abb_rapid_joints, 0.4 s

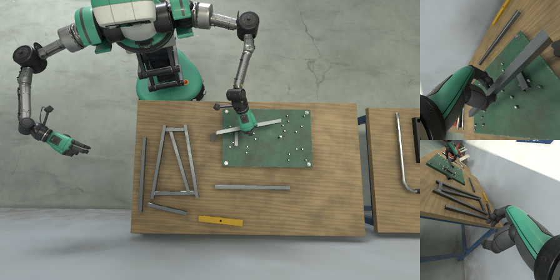R joints 95 80 -68 86 134 -59 -54, 585 -359 166, 27 32 -91, 58 70 42, 40, tips 15 19 124, 24 74 125, 6 74 125, -10 40 66, -21 39 59. L joints 118 67 -97 95 59 -68 25, 636 415 113, 5 39 -92, -100 3 -5, 14, tips 15 -33 123, 24 -62 125, 6 -62 124, -10 -43 56, -22 -42 51. Torso joints 150. Base. Camera 796 187 1200, -12 3 -99, 20 98 0
T_ROB_R: MoveAbsJ [94.7,80.1,-68.5,86.0,133.9,-58.8,-53.7], vmax, fine, tool0;
T_ROB_R: g_MoveTo 40.0;
T_ROB_R: Set_thumb [14.7,19.2,124.2];
T_ROB_R: Set_index [23.6,74.3,125.1];
T_ROB_R: Set_middle [5.9,74.1,125.3];
T_ROB_R: Set_ring [-9.7,40.5,65.7];
T_ROB_R: Set_little [-21.5,39.4,59.4];
T_ROB_L: MoveAbsJ [117.9,67.5,-97.3,94.8,58.7,-67.7,24.5], vmax, fine, tool0;
T_ROB_L: g_MoveTo 14.0;
T_ROB_L: Set_thumb [15.3,-33.0,123.3];
T_ROB_L: Set_index [23.7,-61.9,125.0];
T_ROB_L: Set_middle [6.5,-62.2,124.5];
T_ROB_L: Set_ring [-9.7,-43.5,55.5];
T_ROB_L: Set_little [-22.0,-41.9,50.9];
Set_torso [150.0];
Set_base [0.0,0.0,0.0];

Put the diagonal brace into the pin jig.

T_ROB_R: MoveAbsJ [94.5,80.1,-68.6,85.9,134.1,-58.6,-53.9], vmax, fine, tool0;
T_ROB_R: g_MoveTo 40.2;
T_ROB_R: Set_thumb [14.8,18.4,124.3];
T_ROB_R: Set_index [23.6,75.1,125.1];
T_ROB_R: Set_middle [5.9,74.5,125.3];
T_ROB_R: Set_ring [-9.7,40.6,64.9];
T_ROB_R: Set_little [-21.3,39.2,59.5];
T_ROB_L: MoveAbsJ [113.2,64.2,-95.7,75.2,62.1,-58.8,13.3], vmax, fine, tool0;
T_ROB_L: g_MoveTo 0.4;
T_ROB_L: Set_thumb [18.1,-60.1,111.3];
T_ROB_L: Set_index [21.4,-46.9,119.2];
T_ROB_L: Set_middle [5.4,-48.3,118.6];
T_ROB_L: Set_ring [-9.8,-43.7,55.4];
T_ROB_L: Set_little [-21.7,-41.9,50.9];
Set_torso [151.5];
Set_base [0.0,-0.2,0.0];
